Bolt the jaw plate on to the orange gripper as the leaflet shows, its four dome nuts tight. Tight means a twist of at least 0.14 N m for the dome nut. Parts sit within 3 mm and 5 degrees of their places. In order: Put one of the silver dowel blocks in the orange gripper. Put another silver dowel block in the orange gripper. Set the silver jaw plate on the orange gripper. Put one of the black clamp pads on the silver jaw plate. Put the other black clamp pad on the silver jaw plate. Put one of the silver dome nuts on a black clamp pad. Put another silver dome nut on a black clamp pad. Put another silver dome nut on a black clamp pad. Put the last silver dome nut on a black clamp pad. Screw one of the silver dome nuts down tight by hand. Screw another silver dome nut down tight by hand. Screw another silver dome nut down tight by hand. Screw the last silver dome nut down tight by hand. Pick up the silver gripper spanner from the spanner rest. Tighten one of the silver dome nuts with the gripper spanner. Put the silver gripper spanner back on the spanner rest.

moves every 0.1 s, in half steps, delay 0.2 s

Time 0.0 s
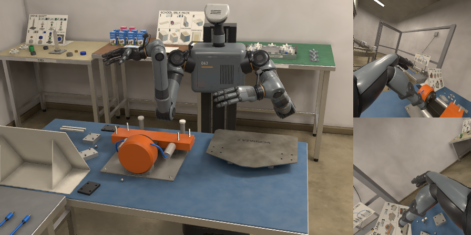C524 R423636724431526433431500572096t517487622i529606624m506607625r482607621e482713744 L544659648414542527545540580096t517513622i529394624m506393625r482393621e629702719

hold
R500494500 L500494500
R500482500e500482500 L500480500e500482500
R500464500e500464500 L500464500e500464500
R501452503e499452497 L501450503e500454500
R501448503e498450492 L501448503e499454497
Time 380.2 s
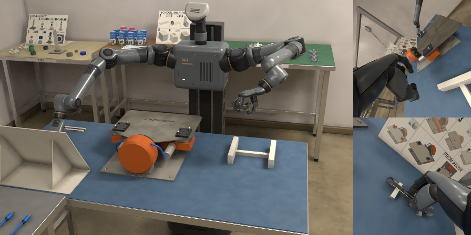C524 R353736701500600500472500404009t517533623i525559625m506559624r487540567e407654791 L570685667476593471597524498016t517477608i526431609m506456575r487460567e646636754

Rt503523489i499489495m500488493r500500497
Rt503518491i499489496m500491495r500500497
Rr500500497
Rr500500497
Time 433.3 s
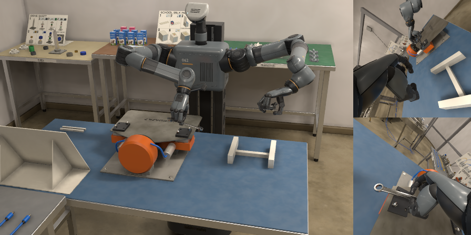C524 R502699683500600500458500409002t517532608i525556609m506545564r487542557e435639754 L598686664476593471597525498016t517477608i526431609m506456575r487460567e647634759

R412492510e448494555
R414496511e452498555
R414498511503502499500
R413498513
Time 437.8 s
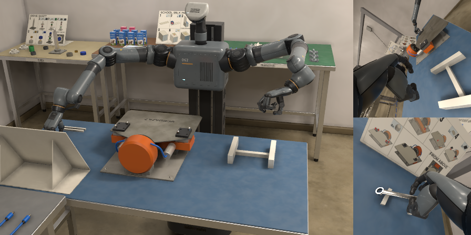C524 R350727701500600499457499410002t517532608i525556609m506545564r486543556e405652796 L598685664476593471597524498016t517477608i526431609m506456575r487460567e647634759

R500522500e502510497
R501524503
R502522501
R500520500
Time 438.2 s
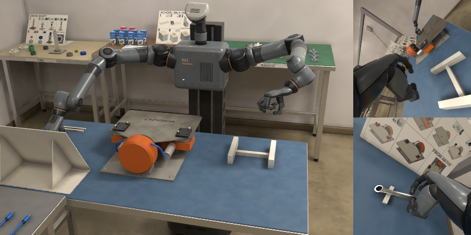C524 R350732701500600499457499410002t517532608i525556609m506545564r486543556e406653794 L598686664476593471597524498016t517477608i526431609m506456575r487460567e647634759

R500518500
R500516500
R500512500
R500508500
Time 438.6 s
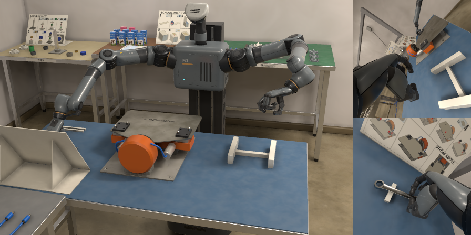C524 R350736701500600499457499410002t518532608i525556609m506545564r486543556e406656793 L598685664476593471597524498016t517477608i526431609m506456575r487460567e647634759

R501508503
hold
hold
hold
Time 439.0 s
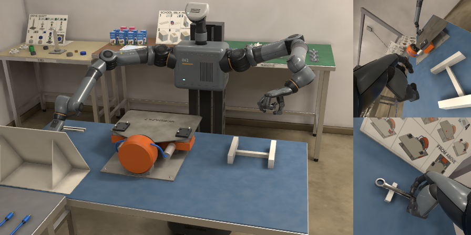C524 R350737701500600499457499410002t518532608i525556609m506545564r486543556e406657792 L598685664476593471597525498016t517477608i526431609m506456575r487460567e647634759

hold
R500502500t501502499i500497498
R500500500t500499500i500500501
Ri500501500
Rt500498500i500502500
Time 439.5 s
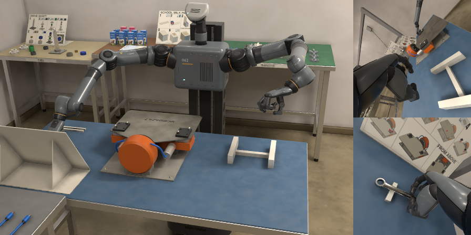C524 R350737701500600499457499410002t518532608i525556609m506545564r486543556e406657793 L598685664476593471597525498016t517477608i526431609m506456575r487460567e647634759

Rt500497500i500503500
Rt500495500i501507500m500499502r500499502
Rt500491501i501512500m500500506r500498506
R499496502t500488500i502515499m500500506r500498508
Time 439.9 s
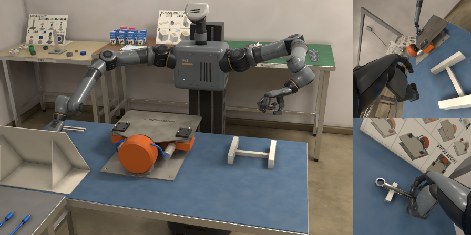C524 R350738701500600499457499410006t518529607i525558609m506545564r486543556e406657793 L598685664476593471597524498016t517477608i526431609m506456575r487460567e647634759

R499484502t500492500i501511500m500500506r500498506
R500468500t500497500m500500505r500499504
R503448502495500504500i500501500m500499504r500500503
R506432506492500509500
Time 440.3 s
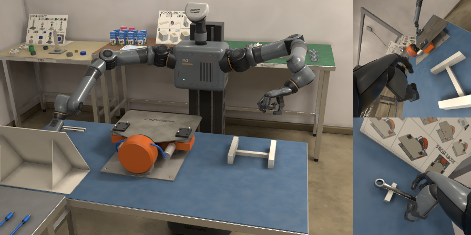C524 R350735701500600499457499410024t517518608i526574609m506544571r487540564e406656793 L598685664476593471597524498016t517477608i526431609m506456575r487460567e647634759

R516426517487500513500m500500502
R525428524485500517500m500500501
R532436531482500517500
R538438530482500517500
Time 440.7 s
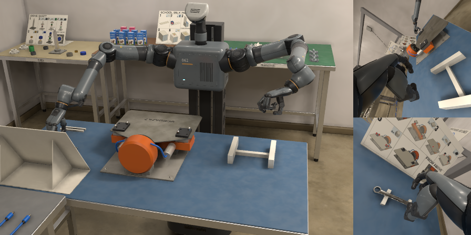C524 R352721704492599492457490410024t517518608i526574609m506544575r487540566e405648802 L598685664476593471597525498016t517477608i526431609m506456575r487460567e647634759

R538442530483498516500
R534444528484498514500
R528454524487500511500
R522466518490500508500
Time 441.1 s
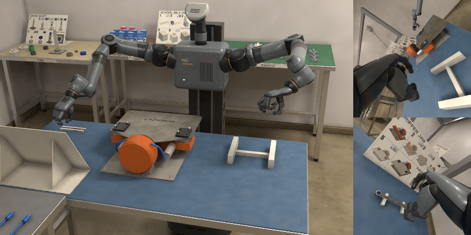C524 R359707710478596481460473412024t517518608i526574609m506544575r487540566e406642820 L598685664476593471597525498016t517477608i526431609m506456575r487460567e647634759

R512478512494498506500
R505488508495498504500
R502496504
hold
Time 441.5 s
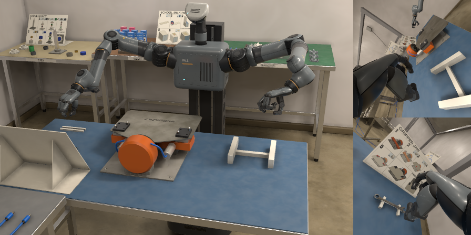C524 R363700713473593475463465414024t517518608i526574609m506544575r487540566e409638828 L598685664476593471597525498016t517477608i526431609m506456575r487460567e647634759

R500500500
hold
hold
hold
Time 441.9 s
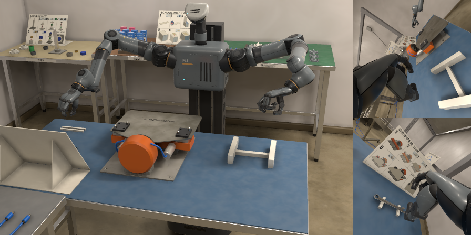C524 R363700713472592474463465414024t517518608i526574609m506544575r487540566e409638829 L598685664476593471597524498016t517477608i526431609m506456575r487460567e647634759

hold
hold
hold
hold
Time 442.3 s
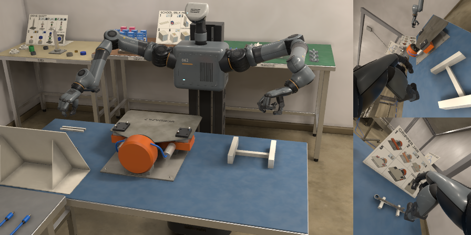C524 R363700713472592474463465414024t517518608i526574609m506544575r487540566e409638829 L598685664476593471597524498016t517477608i526431609m506456575r487460567e647634759

done
